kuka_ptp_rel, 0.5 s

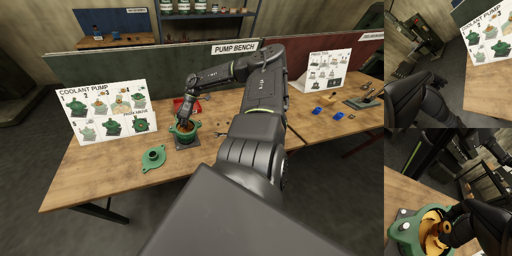R joints -28 104 0 93 -35 67 56, 386 -427 129, 16 4 -99, -24 97 0, 20, tips 12 22 104, 20 54 105, 5 54 105, -8 34 54, -18 33 48. L joints 104 37 -91 105 68 -81 69, 560 102 305, 0 0 -100, -100 0 0, 81, tips 13 10 103, 18 -89 104, 3 -90 105, -11 -90 102, -24 -88 86. Torso joints 749. Base. Head -56 48. Camera 99 -67 598, 38 -56 -74, -83 -56 0

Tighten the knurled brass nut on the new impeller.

R: PTP_REL {A1 16.53, A2 13.97, A3 -29.48, A4 17.97, A5 19.29, A6 -43.46, A7 33.63}
R: GRIP(4.1)
R: SET_index({index_x -0.6, index_y -1.3, index_z -0.4})
R: SET_middle({middle_x 0.0, middle_y -1.6, middle_z -0.6})
R: SET_ring({ring_x 0.0, ring_y 0.1, ring_z -3.1})
R: SET_little({little_x -0.5, little_y -0.3, little_z -1.5})
L: PTP_REL {A1 -0.08, A2 0.06, A3 -0.05, A4 -0.17, A5 0.00, A6 0.17, A7 -0.17}
